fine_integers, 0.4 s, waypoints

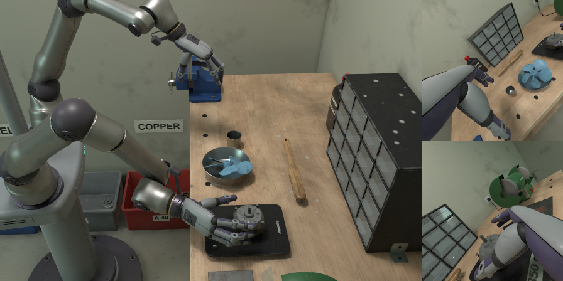R 618 -473 85, 97 13 -21, 16 -98 11, 106, tips 17 -12 136, 28 115 137, 6 116 138, -18 116 134. L 568 -39 233, 4 -2 -100, -94 34 -5, 106, tips 16 13 136, 28 -115 137, 6 -116 138, -11 -30 88. Camera 445 -1149 896, 11 77 -63, 99 -15 0
61779,-47266,8456,-24137,-3000,-19643,10560,1688,-1224,13555,2836,11451,13740,550,11558,13774,-1763,11593,13389,56830,-3888,23260,-17886,25536,-673,10560,1636,1250,13556,2844,-11532,13711,550,-11574,13802,-1088,-3050,8797

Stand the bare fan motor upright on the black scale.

59120,-47635,12733,-24132,-3017,-19641,10560,1649,-1229,13569,2801,11459,13743,550,11581,13771,-1787,11557,13395,56818,-3887,23267,-17884,25534,-667,10560,1641,1265,13587,2806,-11550,13768,550,-11596,13799,-1095,-3043,8769
